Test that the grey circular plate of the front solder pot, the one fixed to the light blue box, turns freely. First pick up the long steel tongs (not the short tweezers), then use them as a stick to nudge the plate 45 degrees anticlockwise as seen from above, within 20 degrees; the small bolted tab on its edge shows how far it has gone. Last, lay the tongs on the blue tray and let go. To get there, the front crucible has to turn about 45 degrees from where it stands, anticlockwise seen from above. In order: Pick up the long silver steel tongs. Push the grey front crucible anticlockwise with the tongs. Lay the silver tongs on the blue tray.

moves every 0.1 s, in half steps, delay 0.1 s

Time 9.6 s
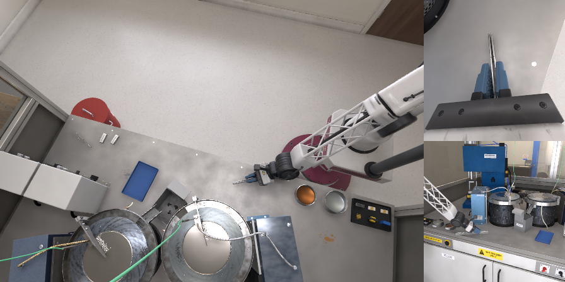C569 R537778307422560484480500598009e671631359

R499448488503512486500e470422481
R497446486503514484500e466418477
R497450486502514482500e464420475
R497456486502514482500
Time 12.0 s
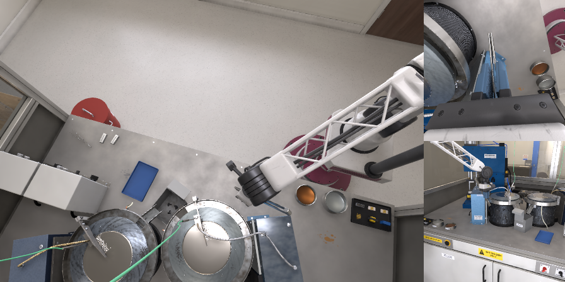C569 R525714282499600502567499575009e645587345

R484464479485534487500
R486464481485534489500
R486468483485536491500
R484472483485536493500
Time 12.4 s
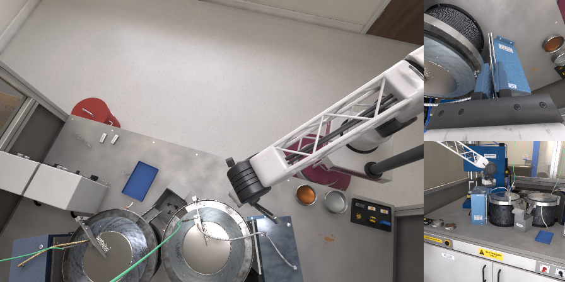C569 R522707278507599491583500556009e644587345

R484476481487536493500
R486480481487536493500
R488480481488538495500
R488478483488538497500
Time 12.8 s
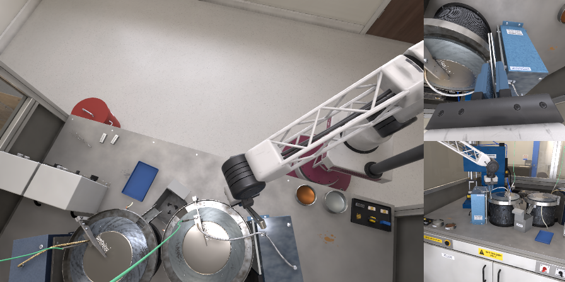C569 R519702274508598480595499531009e643587346

R489478485486536499500
R491478485486536499500
R493480487486536499500
R495482486488534501500
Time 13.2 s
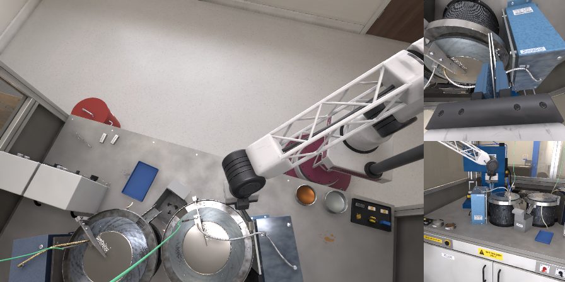C569 R517698270502595469600500504009e646586347

R495486490490528501500
R497488492492520501500
R500494496496510500500
R500498498498504500500
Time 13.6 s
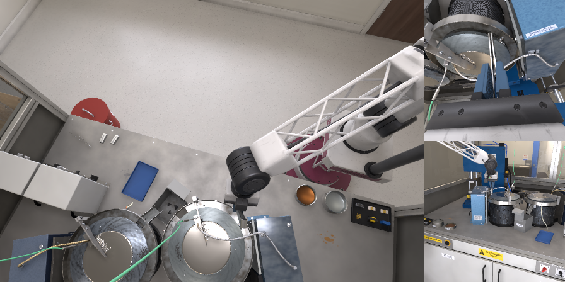C569 R516695268495593463599500486009e648586348

R500500500
hold
hold
R503502492496496500500
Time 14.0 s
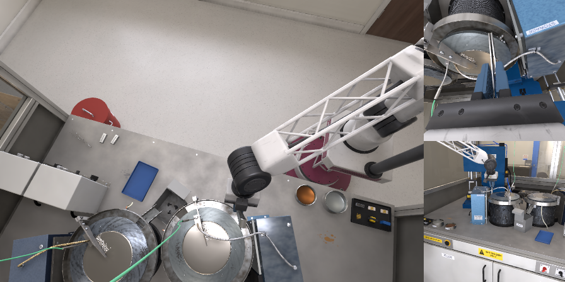C569 R516695268495593463599500485009e648586349

R508506481490490499500
R513510469482484498500
R517512460478478496500
R518514456475476494500
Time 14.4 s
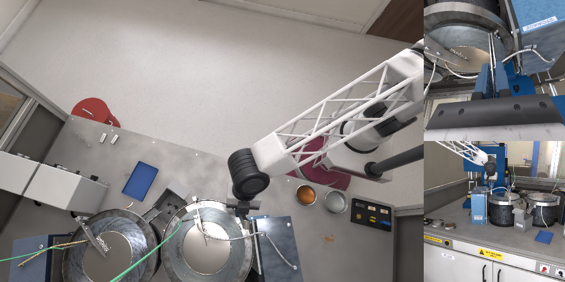C569 R518697262501588453600497496009e646587347

R516518458475478492500
R511524469481484494500
R508528481490490495500
R505530490
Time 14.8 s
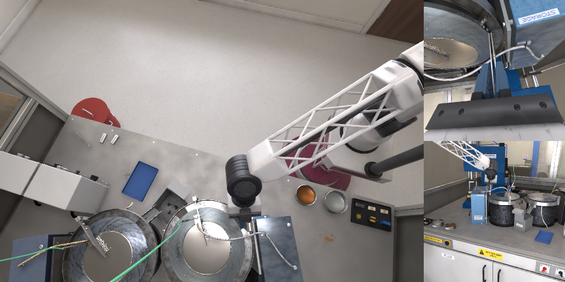C569 R521702256511581443599493509009e641589345

R504530496
R500530500500500498500
R498532500500500496500
R498534498499500494500
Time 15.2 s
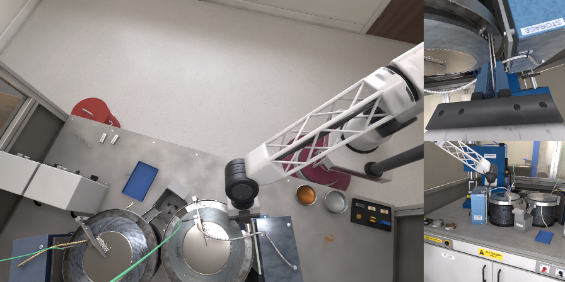C569 R521709255513581442599491509009e638591343

R498530500499500494500
R495518507500500496500
R493508513500500498500
R491502517
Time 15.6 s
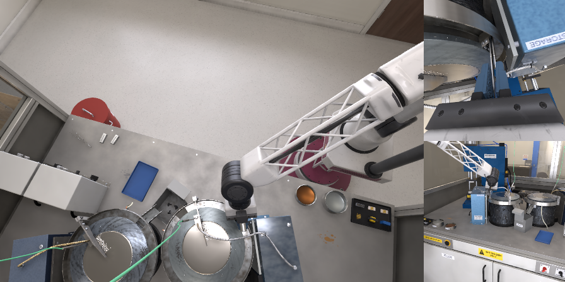C569 R520713256515580442599488509009e634593342

R491502517
R488502521
R486502523
R484502526
